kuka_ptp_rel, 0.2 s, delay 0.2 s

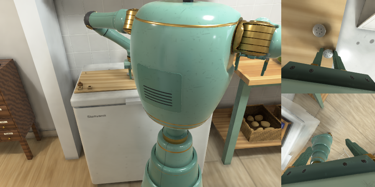R joints 76 54 -78 128 119 -116 112, 354 -210 200, 0 0 -100, 0 -100 0, 110. L joints 66 88 -107 115 83 -60 85, 266 451 24, 0 0 -100, 56 -83 0, 31. Torso joints 418. Base. Camera -722 -341 673, 68 51 -52, 58 -81 -4

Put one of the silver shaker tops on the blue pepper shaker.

L: PTP_REL {A1 0.39, A2 0.70, A3 0.51, A4 0.74, A5 0.74, A6 -1.02, A7 -0.04}
L: GRIP(0.0)
